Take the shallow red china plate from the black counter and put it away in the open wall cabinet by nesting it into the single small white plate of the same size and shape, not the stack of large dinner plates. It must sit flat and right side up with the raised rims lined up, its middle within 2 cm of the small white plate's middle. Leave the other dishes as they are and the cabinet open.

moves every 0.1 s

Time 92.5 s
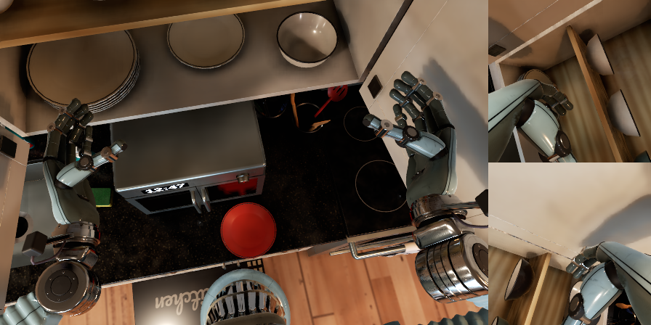C572 R556620312427494568561538570108t516523626i525655627m507655627r489656622l472656603e621649243 L442634307565486575569469435108t516477626i525345627m506345627r489344622l472344603e392625200

R495499504 L500500505500500499500
R492496503 L500495505
R493502502e501511504 L499503505501499499500e488523490
R494509503e501520506 L499511505e488529489
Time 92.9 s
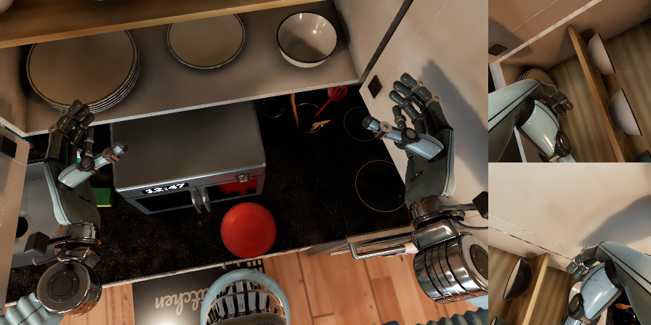C572 R555620312426493567560538570108t516523626i525655627m507655627r489656622l472656603e621651243 L442633307564485575569469435108t516477626i525345627m506345627r489344622l472344603e392625200

R495514504e501525506 L499516506e489533488
R496518505e501529507 L500520506e489535488
R495523504e501532509 L501523505e489536488
R495523503e501532509 L501524505e488537489
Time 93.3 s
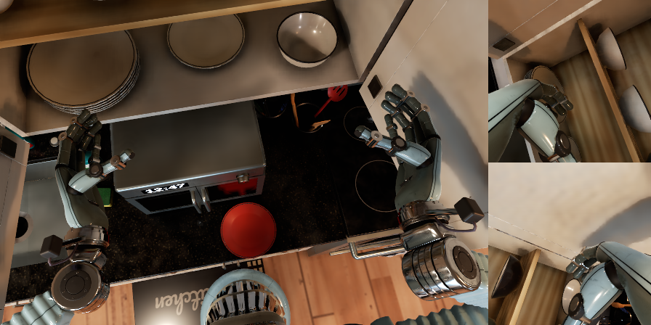C572 R555631312426493567560538570108t516523626i525655627m507655627r489656622l472656603e621660245 L442643307564485575569469435108t516477626i525345627m506345627r489344622l472344603e393633200

R495520503e500529507 L500522505e488537489
R495518503e500526505 L499520505e488537488
R494517503e500524504 L499518505e488538489
R495518503e500525504 L500519506e487539490
